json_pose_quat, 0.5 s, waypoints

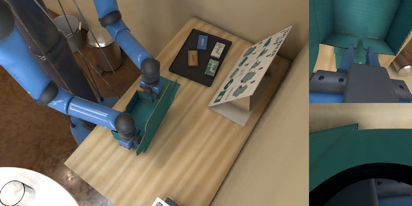R 376 -185 837, 2 0 -100, -2 -100 0, 22. L 361 52 885, -2 1 -100, -100 1 2, 30. Base. Camera 667 -453 1912, -24 41 -88, 90 44 -4
{"right": {"position": [0.376, -0.185, 0.837], "rotation": [0.001, 1.000, -0.010, 0.009], "gripper": 0.022}, "left": {"position": [0.361, 0.052, 0.885], "rotation": [0.004, 0.702, -0.712, -0.008], "gripper": 0.030}, "base": [0.000, 0.000, 0.000]}

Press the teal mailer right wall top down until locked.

{"right": {"position": [0.377, -0.185, 0.825], "rotation": [0.004, 1.000, -0.009, 0.008], "gripper": 0.023}, "left": {"position": [0.360, 0.053, 0.882], "rotation": [0.006, 0.702, -0.712, -0.010]}}
